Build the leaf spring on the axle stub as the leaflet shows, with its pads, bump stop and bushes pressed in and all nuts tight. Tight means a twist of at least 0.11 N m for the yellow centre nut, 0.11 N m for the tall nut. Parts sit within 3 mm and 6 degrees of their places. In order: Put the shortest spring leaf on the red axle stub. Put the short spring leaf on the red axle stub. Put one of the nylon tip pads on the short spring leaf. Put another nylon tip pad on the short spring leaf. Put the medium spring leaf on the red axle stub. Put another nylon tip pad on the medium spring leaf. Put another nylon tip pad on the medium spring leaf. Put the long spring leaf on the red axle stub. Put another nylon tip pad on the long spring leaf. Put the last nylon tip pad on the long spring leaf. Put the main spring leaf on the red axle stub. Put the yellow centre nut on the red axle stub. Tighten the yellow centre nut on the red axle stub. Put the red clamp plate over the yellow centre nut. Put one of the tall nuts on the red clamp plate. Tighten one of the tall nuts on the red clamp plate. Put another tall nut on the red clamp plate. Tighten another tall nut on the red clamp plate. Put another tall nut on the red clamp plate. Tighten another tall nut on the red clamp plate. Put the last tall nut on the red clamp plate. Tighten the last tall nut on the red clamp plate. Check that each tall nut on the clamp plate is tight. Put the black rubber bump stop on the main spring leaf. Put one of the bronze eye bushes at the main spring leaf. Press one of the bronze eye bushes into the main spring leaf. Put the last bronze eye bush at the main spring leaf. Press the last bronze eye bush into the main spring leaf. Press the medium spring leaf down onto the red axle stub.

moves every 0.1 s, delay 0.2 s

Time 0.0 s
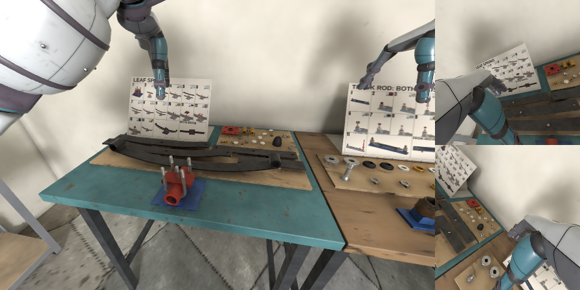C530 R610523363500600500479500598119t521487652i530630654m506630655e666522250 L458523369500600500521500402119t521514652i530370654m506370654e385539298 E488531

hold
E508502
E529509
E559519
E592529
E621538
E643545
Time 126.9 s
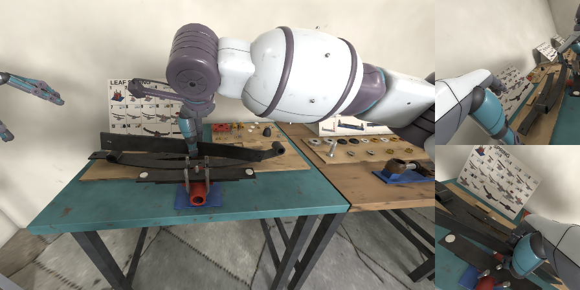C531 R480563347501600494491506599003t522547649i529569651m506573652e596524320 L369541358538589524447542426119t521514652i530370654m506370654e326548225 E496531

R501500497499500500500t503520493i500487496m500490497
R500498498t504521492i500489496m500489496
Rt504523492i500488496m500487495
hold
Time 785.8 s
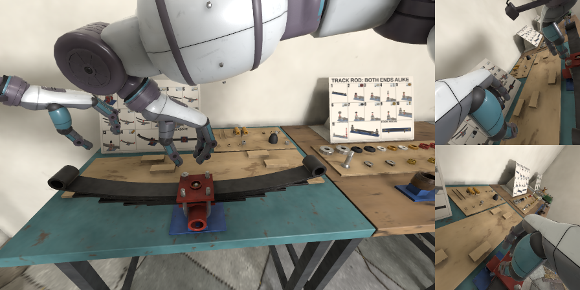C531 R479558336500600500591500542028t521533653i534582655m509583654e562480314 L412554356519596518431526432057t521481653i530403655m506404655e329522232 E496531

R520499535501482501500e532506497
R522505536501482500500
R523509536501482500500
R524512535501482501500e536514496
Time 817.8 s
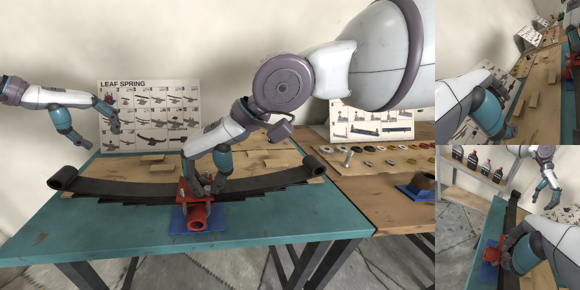C531 R490566318500600499404501526005t520543653i534572654m508566653e623484287 L412554356519596518431526432057t521481653i530403655m506404655e329521232 E496531

R499500497501530501500e497509509
R499500497501531500500e494515517
R498500497501536500500e486521526
R498500498500541500500e476525535
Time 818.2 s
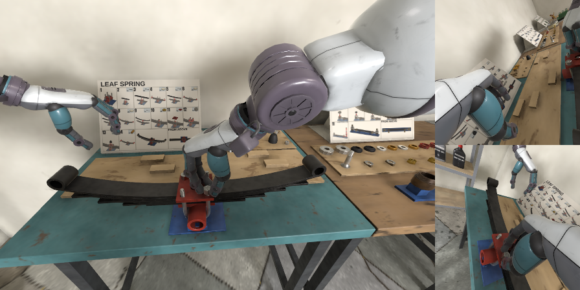C531 R490566318500600499423501563005t520543653i534572654m508566653e622482287 L412554356519597518431526432057t521481653i530403655m506404655e329521232 E496531

R498500498500545500500e463521540
R497500498500548499500e449504537
R497500498500550499500
R497500498501550498500e435476522
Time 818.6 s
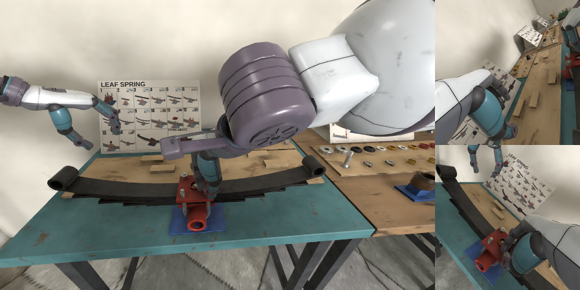C531 R490567317499600499478501598005t521543653i534573655m508566653e608492303 L412555356518597518431526432057t521481653i530403655m506404655e328522232 E496531

R497500499501551498500t505515495i498490496m500496498e435475517
R497500500500552498500
R498500501500552498500e447487511
R498500501500551498500
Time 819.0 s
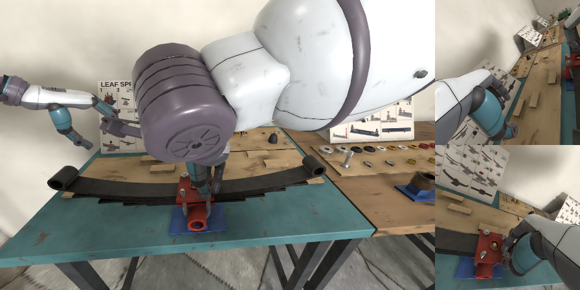C531 R491567317498600500541501591005t521544653i534573654m508566653e590485309 L412554356519597518431526432057t521481653i530403655m506404655e329521232 E496531

R498500501500538498500
R499500501500518499500
hold
R499500501500501500500
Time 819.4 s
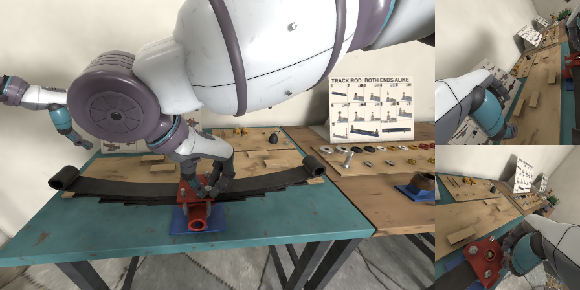C531 R490567317499600500589500545005t521544652i534573654m508566653e573482313 L412555356519597518431526432057t521481653i530403655m506404655e329521232 E496531

hold
Rt503514496m500497499
Rt502507498i499495498m500498499
Rt500499500i500500501m500500499
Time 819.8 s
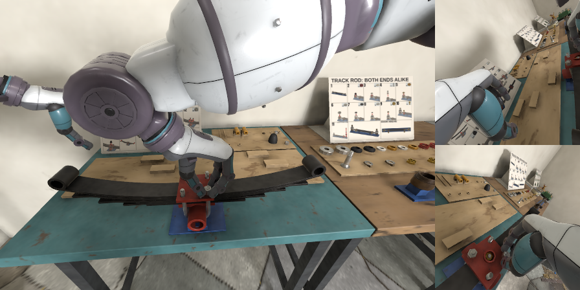C531 R490567317500600500591500541006t521543653i534574655m508566653e572482313 L412554356519597518431526432057t521481653i530403655m506404655e329522232 E496531

Ri500501500m500501500
Rt500499500
R500500501i500501499m500501500
Rt500499500i500501500m500502500
Rt501495500i500505500m500507500
Rt501493500m500513501
Rt500495500m501513501
Rt500499500i499500500m501506501
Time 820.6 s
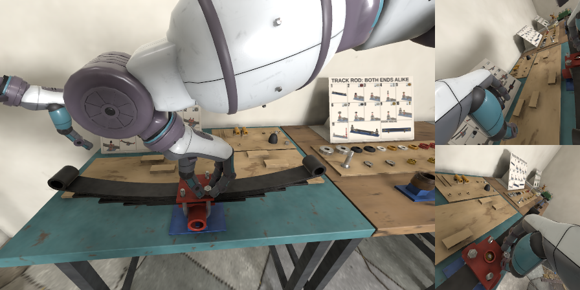C531 R490566317500600500591500541012t521540653i534577654m508569653e572482313 L412554356519597518431526432057t521481653i530403655m506404655e329521232 E496531

hold
R500499500i500499500
R500499500500486500500e507498497
R500498500500464500500
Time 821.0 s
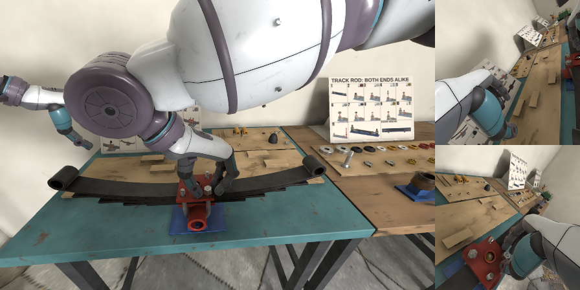C531 R490566317500600500591500541023t522536653i533579654m509580654e572482313 L412554356519597518431526432057t521481653i530403655m506404655e329521232 E496531

R501498500500450500500e539506493
R502498500500445500500
R501500500500444501500e559517487
R501501500500444501500
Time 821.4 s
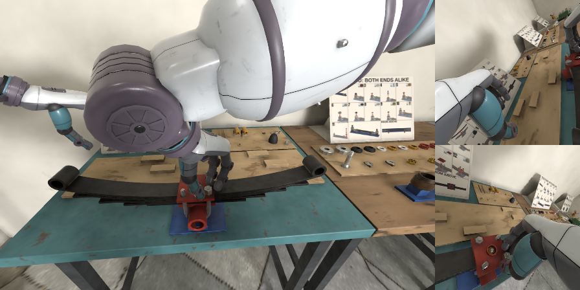C531 R490566317500600500558500581022t522537653i534579654m509580654e580483312 L412555356519596518431526432057t521481653i530403655m506404655e329522232 E496531

R501499500500446502500e568530479
R501499500500449502500
R500500500500452502500e556535479
R500500500500456502500
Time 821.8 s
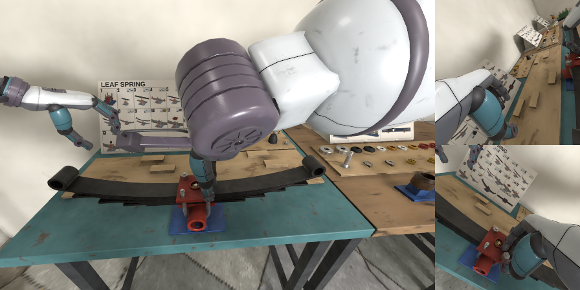C531 R490566317501600499483501599022t522537653i533578654m509580654e605492305 L412555356519596518431526432057t521481653i530403655m506404655e328521232 E496531

R500500500499458502500e537528482
R500500500499460502500
R500500501499462502500
R500500501499463502500e512522497
